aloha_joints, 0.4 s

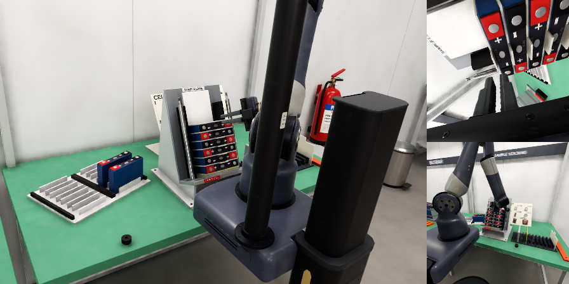R joints 55 34 123 81 70 -51, 390 -113 298, 76 52 -38, -45 1 -89, 10. Torso joints 589. Base. Camera -484 636 704, 71 -58 -40, -60 -80 8
[0.965, 0.589, 2.155, 1.418, 1.215, -0.883, 0.09, 0.589, 0.000, 0.000, 0.000]

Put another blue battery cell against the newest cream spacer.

[0.833, 0.402, 2.184, 1.290, 1.030, -0.629, 0.11, 0.589, 0.000, 0.000, 0.000]
